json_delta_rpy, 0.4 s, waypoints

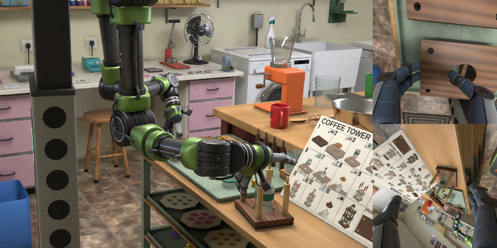R 379 -441 226, 57 54 -62, -81 22 -55, 126, tips 0 -75 146, 12 74 147, -12 74 147. L 378 427 50, -1 0 -100, 17 -99 0, 47, tips 0 32 145, 12 -32 147, -12 -32 147. Base. Camera -198 -1606 725, 28 92 -27, 96 -29 2

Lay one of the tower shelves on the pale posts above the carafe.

{"right": {"position": {"x": 0.2, "y": -0.3, "z": -0.2}}, "left": {"position": {"x": 34.0, "y": -141.1, "z": 65.9}, "rotation": {"roll": 0.0, "pitch": -0.1, "yaw": 1.5}, "grip": 0.26, "thumb": {"thumb_x": 0.0, "thumb_y": -24.0, "thumb_z": -7.8}, "index": {"index_x": 0.0, "index_y": 19.9, "index_z": -5.0}, "middle": {"middle_x": 0.0, "middle_y": 19.9, "middle_z": -5.0}}}
